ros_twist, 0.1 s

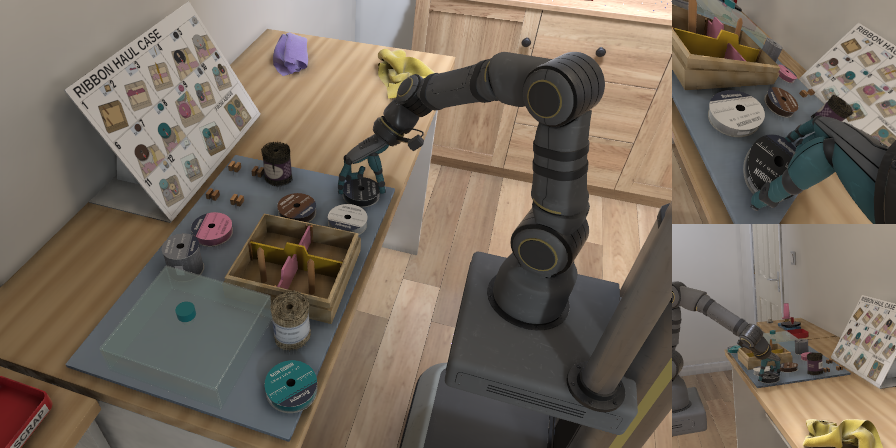R 421 -94 26, -7 20 -98, 94 35 0, 50, tips 13 -5 105, 13 79 106, 5 37 59. Base. Camera 180 770 749, 24 -70 -67, -95 -32 0

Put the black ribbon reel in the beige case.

twist: {linear: {x: -0.001, y: 0.002, z: 0.014}, angular: {x: 0.00, y: 0.00, z: 0.00}}
gripper: {position: 0.035}
thumb: {thumb_x: 0.000, thumb_y: 0.000, thumb_z: 0.000}
index: {index_x: 0.000, index_y: 0.000, index_z: 0.000}
middle: {middle_x: 0.000, middle_y: 0.000, middle_z: -0.015}
cmd_vel: {linear: {x: 0.000, y: 0.000}, angular: {z: 0.00}}
